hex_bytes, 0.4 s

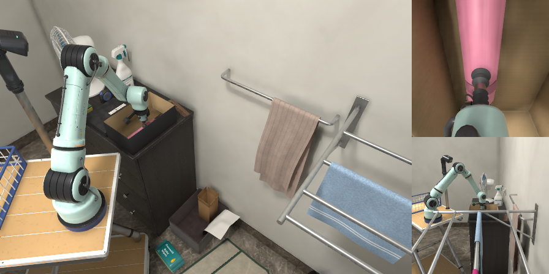R -317 1014 1059, 0 100 0, -90 0 43, 40. Camera 1068, -1 72 70, 100 1 0

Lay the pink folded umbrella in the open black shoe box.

7FD7FC6078247D064E000
